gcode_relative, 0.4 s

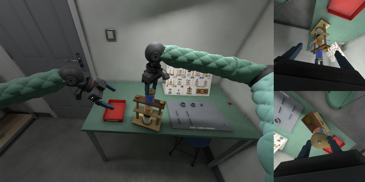R 587 -139 315, 0 0 -100, -64 77 0, 56. L 559 70 305, 10 -65 -75, 99 -3 16, 110. Base. Camera 147 -9 685, 76 -9 -64, -12 -99 0

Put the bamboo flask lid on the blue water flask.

T1 G91 G1 X-0.8 Y0.6 Z-3.7 A0.0 B0.0 C0.0 S46.2
